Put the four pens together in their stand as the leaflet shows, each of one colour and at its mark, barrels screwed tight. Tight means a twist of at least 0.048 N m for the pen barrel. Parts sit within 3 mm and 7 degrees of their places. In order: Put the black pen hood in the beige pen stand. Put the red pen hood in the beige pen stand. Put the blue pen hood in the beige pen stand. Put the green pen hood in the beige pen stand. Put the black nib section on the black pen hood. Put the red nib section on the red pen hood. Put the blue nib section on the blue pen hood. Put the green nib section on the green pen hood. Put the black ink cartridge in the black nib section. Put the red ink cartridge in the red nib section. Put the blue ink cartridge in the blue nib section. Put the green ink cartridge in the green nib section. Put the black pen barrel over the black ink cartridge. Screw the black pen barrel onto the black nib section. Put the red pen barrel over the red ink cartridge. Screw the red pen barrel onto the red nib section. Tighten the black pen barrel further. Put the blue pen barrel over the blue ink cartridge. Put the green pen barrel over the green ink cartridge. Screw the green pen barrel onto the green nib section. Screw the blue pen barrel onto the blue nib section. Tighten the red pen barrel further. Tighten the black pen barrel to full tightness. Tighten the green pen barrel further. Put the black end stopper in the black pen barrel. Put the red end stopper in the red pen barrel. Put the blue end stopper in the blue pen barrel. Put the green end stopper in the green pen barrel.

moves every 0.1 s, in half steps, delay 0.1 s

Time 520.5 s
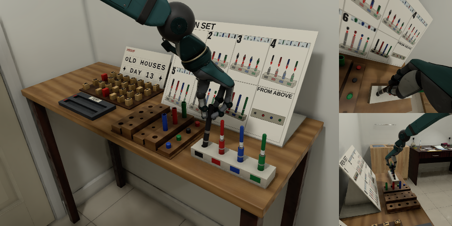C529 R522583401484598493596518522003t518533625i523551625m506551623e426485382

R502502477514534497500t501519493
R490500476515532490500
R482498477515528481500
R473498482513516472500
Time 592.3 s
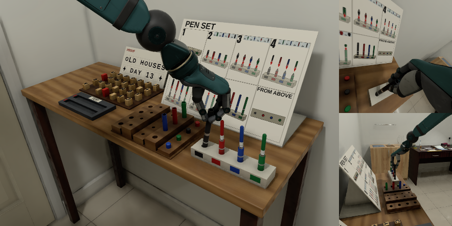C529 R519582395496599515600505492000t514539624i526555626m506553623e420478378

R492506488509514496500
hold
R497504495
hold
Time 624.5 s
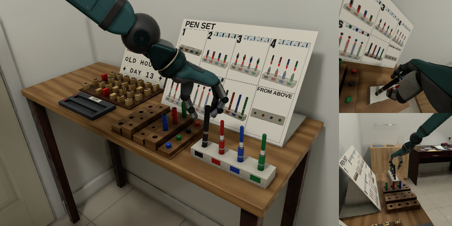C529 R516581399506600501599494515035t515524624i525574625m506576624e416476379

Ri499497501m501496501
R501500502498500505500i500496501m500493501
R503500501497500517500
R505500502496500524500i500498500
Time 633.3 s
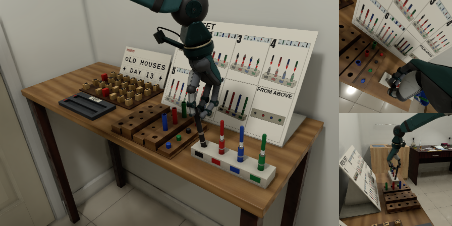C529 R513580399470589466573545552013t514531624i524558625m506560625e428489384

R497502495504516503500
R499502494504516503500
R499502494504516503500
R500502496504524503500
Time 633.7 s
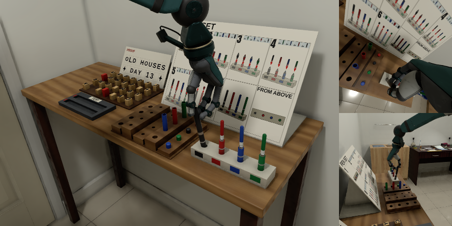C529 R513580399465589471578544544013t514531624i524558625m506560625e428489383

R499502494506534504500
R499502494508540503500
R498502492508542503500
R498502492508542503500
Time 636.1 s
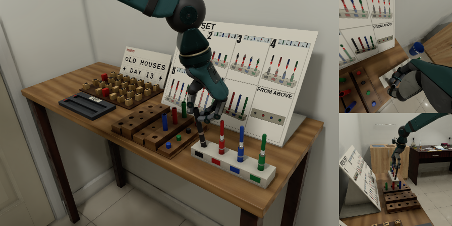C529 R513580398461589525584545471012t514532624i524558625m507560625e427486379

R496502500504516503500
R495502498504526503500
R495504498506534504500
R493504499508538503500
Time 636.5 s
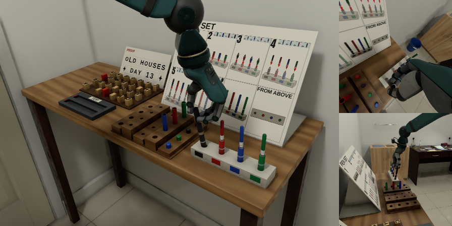C529 R513580398465588533579546460012t514532624i524558625m507560625e426485379

R493502499508538503500
R496502500505526502500
hold
hold
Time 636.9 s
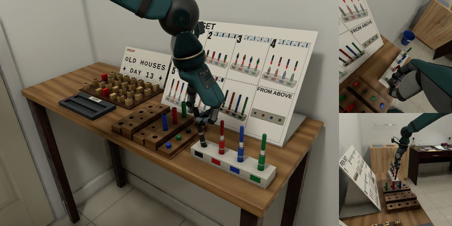C529 R512580397473586543570548447012t515532624i524558625m507560625e425483378

hold
R497502504
hold
hold
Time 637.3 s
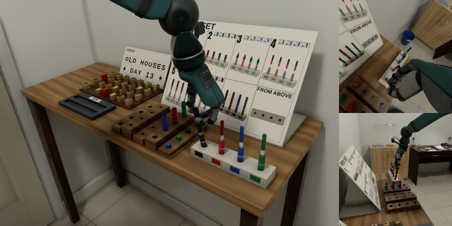C529 R512580397473586543569549447012t515532624i524558625m507560625e425483378

hold
hold
Rt500511497m499494498
hold
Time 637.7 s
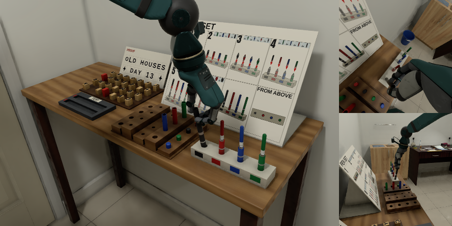C529 R512580397473586543569549447012t515532624i524558626m506559625e425483378

hold
hold
hold
hold
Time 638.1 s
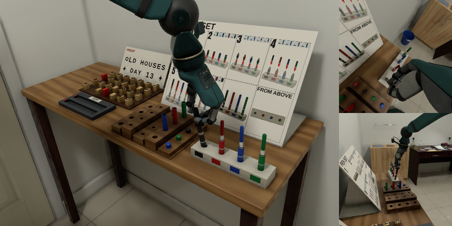C529 R512580397473586543569549447012t515532624i524558626m506559625e425483378

hold
hold
hold
hold
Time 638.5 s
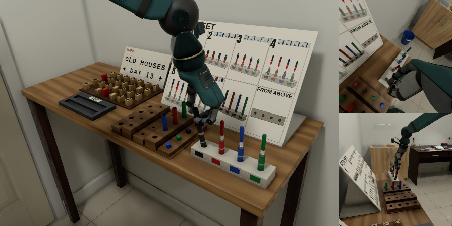C529 R512580397473586543569549447012t515532624i524558626m506559625e425483378

hold
Rt499511497
hold
hold
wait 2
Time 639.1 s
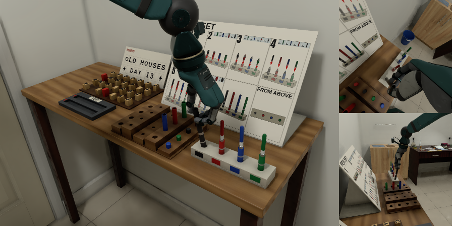C529 R512580397473586543569549447012t514532624i524558626m506559625e425483378

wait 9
Rt498510497
R502502504500500504500t498512496i499493497m500494497
R510500506500500513500t499513496
R517500507498498519500
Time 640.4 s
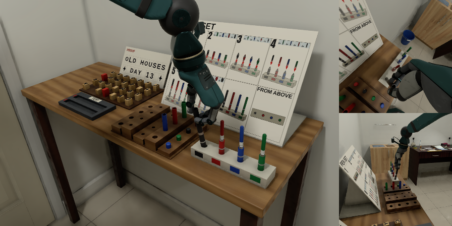C529 R512580397472586543569549447012t514532624i524558625m506559625e425484378

R520500508496494520500
R515500508497484517500t500513496i498492498m500493498
R512500507497472512500
R508500507497464508500
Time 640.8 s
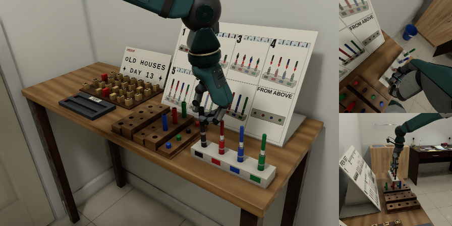C529 R516580398459582539565556449010t513533623i524558625m506558625e432493379

R504500507497462504500
R500500504498462501500
R500500504498460501500
R500500504498460501500i498491496
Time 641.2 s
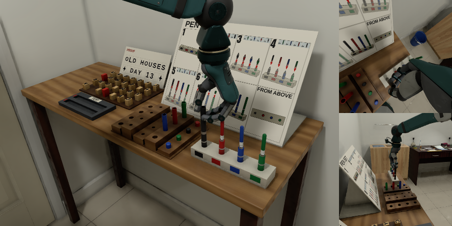C529 R517580399448582526575558467010t513533623i524558626m505557625e435498380

R500500504498460501500
R499500503498460501500
R500500504498460501500
R498500505498462501500t501511497m501496498
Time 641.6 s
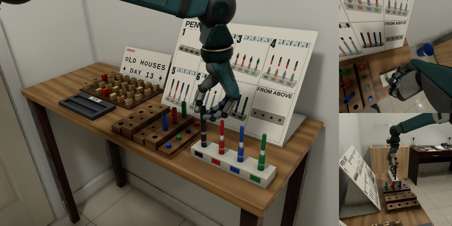C529 R517580399443582509581557489009t513533623i524558625m505557625e436501381

R498500505498462501500t501508498i498493498m501498498
R498500505498460501500t501509497m501497498
R498500505498460501500t501510497
R497500504498462501500t503511497m500494498
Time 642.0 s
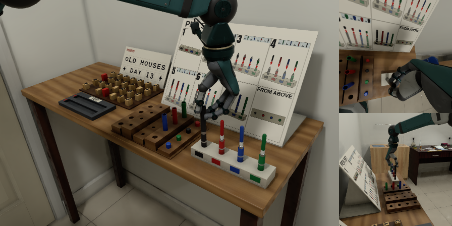C529 R517580399444582490581557515009t513534623i525559625m506558625e437503383

R497500504498462501500
R497500504498460501500t502509498m500495498
R496500502498460501500t501510497
R496500502498460501500t501509497
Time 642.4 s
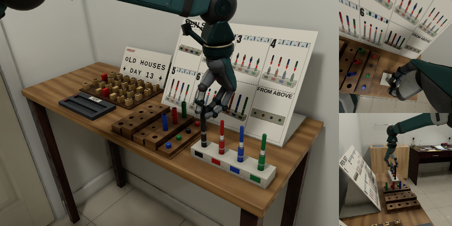C529 R517580400449582476575557534009t515534624i525559626m506557625e437503384

R496500502498462501500i498493498m500496498
R497500504498462501500
R495500503498460501500t500509498
R495500503498460501500
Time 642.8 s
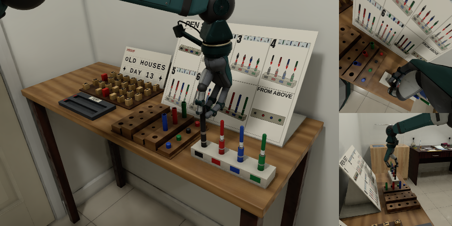C529 R516580400458582461563557553009t515534623i525559626m506557625e437503385

R491502500499462498500
R488506499499466494500
R483508497501476488500
R480508496501488484500t501511497i498493498
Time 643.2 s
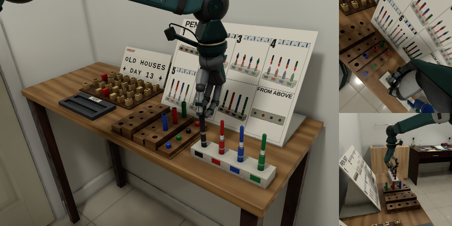C529 R515580400474583450547556569010t514533624i525558626m506556624e433497386

R478510495503496483500t501513496i498492498m500496499
R479510494504498485500t501515495i498492497m500496498
R487508495502500490500
R494508496
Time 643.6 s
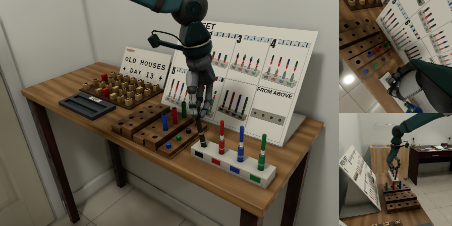C529 R512581399487586451550548572009t514533624i525558626m506556624e427488385

hold
hold
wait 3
R496508495
R493508495500502500500
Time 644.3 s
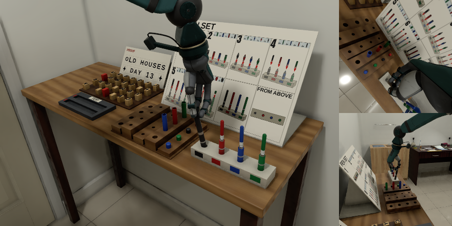C529 R512581400488587452551547572008t514534624i525558625m506556624e427487385

hold
R494508496500500500500
hold
R496508495
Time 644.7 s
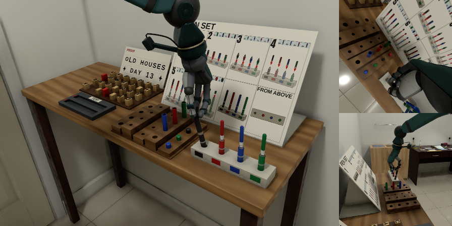C529 R512581399489587452552546572008t514534624i525558625m506556624e426486385

Rt500513495m500496499
hold
hold
R497508495502516504500
R499508494506530504500
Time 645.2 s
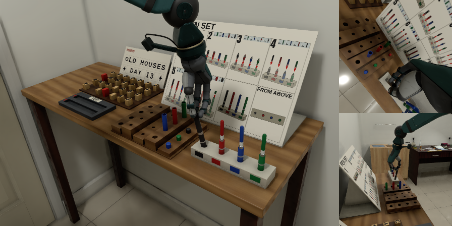C529 R512581399489587452552546572008t513534623i525558625m506556624e426486385

R501508493507538505500
R501508493507538505500
R501508493508538503500t504512496m500495498
R498508492508536503500
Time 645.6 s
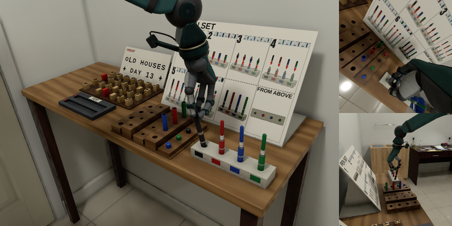C529 R512581399477589461568544559007t513534623i525557625m505556624e427487384

R498508492506530504500
R499508494504520505500
R499508494502514504500
R497508495502514504500
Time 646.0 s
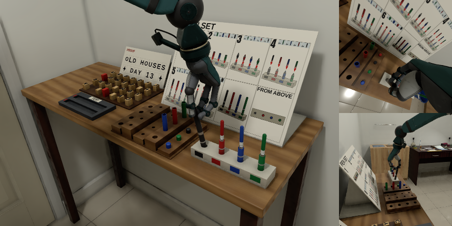C529 R512581399470590469577542549007t513534623i525558625m505556624e427487383

R497508495504514503500
R497508495504516503500
R499506494504524503500
R498506492506532504500
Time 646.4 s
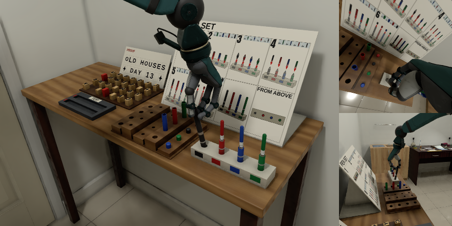C529 R512581399467591474581541541007t513535623i525558625m505556624e427487383

R498506492506536504500
R498506492508538503500
R498506492508538503500
R498508492508538503500
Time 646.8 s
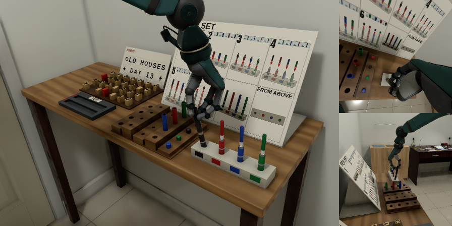C529 R512581399462591486588540525007t513535623i525558625m505556624e427487382

R498508492509538505500
R498506492507536505500
R497506495506528504500
R497506495504520503500
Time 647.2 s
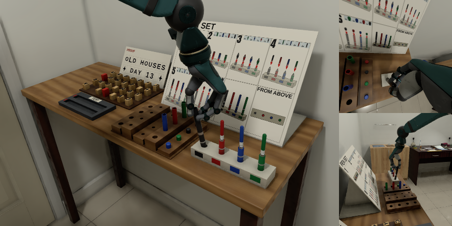C529 R512581399459591501591541504006t513535622i525558625m505555624e427486381

R497506495504516503500
R500500500500498500500
hold
hold
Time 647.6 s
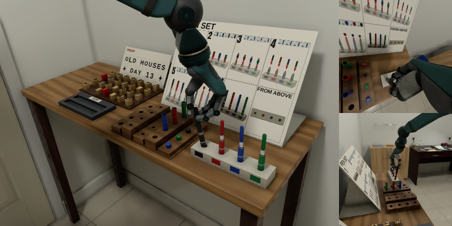C529 R512581399460591506592540498006t513536622i525558625m505555624e426485380

hold
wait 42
R496504497499500503500
hold
R496506497
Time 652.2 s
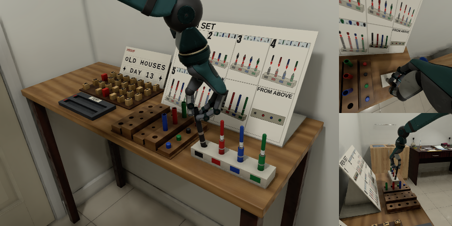C529 R512581399460592505592540500006t513536622i525558625m505555624e426485381

R496510497500502504500
hold
hold
hold
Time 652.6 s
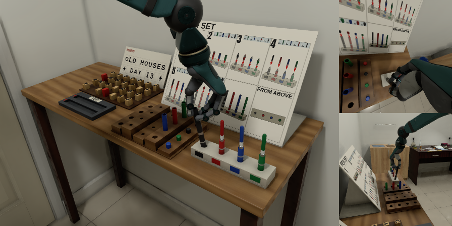C529 R512581399460591505591540500006t513536622i525558625m505555624e426486381

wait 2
R497508495504516503500
R496508493506530504500
R496508493508536503500
R496508493508538503500
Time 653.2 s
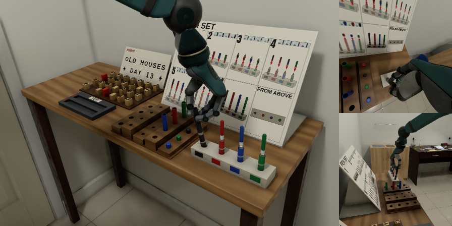C529 R512581398460591512591541489006t513536622i525558625m505555624e426485380

R496508493509538505500
R498508492507536505500
R497508495506528504500
R496506497504520503500
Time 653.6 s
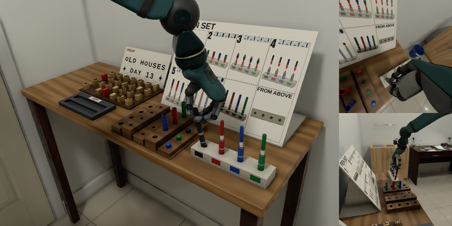C529 R512581398465590526585543470005t513536622i525558625m505555623e425484379

R496506497504516503500
R496506497502514504500
R496506497502514504500
R496506497502514504500
